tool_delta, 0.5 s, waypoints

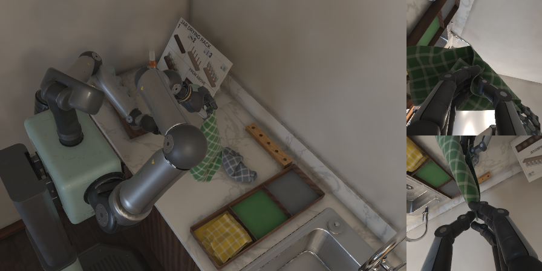R 90 955 920, 56 76 33, -23 -24 94, 0, tips 0 -7 145, 23 -1 145, 0 11 150, -23 -1 145. L 80 1193 972, 88 -11 -46, 15 -85 50, 0, tips 0 6 146, 23 2 145, 0 -11 148, -23 0 145. Base. Camera 2320, 6 76 64, 100 -8 0

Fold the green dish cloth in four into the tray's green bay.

R500500500t500508496i500500500m500488495r500500500 L500500500500500500500t500488494i500500500m500510497r500500500 B500500500
